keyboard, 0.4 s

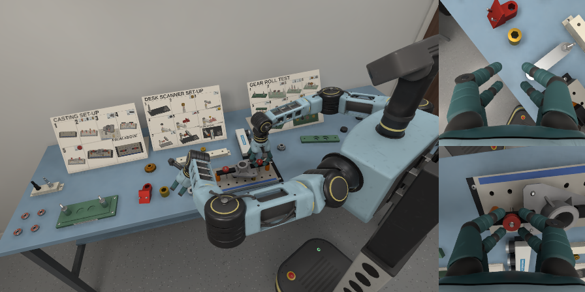R 115 797 760, -1 100 1, -99 0 -11, 20, tips 19 -18 131, 19 18 131, -19 18 131, -19 -18 131. L -222 758 609, -45 86 23, 45 0 89, 30, tips 18 23 131, 19 -23 131, -19 -23 132, -19 23 131. Base. Camera 1740, -6 67 74, 100 9 0

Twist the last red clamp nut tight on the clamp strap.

R> x20 thumb 0 17 -5 index 0 -13 -4 middle 0 -15 -6 ring 0 13 -3
